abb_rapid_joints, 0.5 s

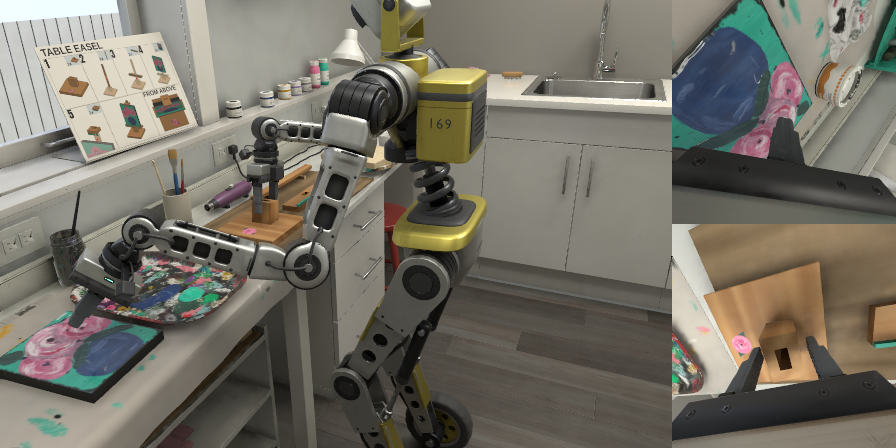R joints 47 17 -58 91 -126 96 60, 436 -27 68, 0 17 -99, -3 -99 -17, 60. L joints 8 26 31 92 10 -71 -78, 447 592 85, 51 44 -74, 56 48 67, 0. Torso joints 412. Base. Camera -344 1146 617, 40 -82 -40, -91 -42 -4
T_ROB_R: MoveAbsJ [47.3,16.7,-57.7,91.3,-126.3,95.7,59.6], vmax, fine, tool0;
T_ROB_R: g_MoveTo 60.5;
T_ROB_L: MoveAbsJ [8.1,26.3,30.9,92.1,10.4,-70.7,-78.1], vmax, fine, tool0;
T_ROB_L: g_MoveTo 0.0;
Set_torso [412.0];
Set_base [0.0,0.0,0.0];

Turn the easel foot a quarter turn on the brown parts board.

T_ROB_R: MoveAbsJ [46.8,16.6,-58.2,90.4,-126.8,94.6,59.1], vmax, fine, tool0;
T_ROB_R: g_MoveTo 20.5;
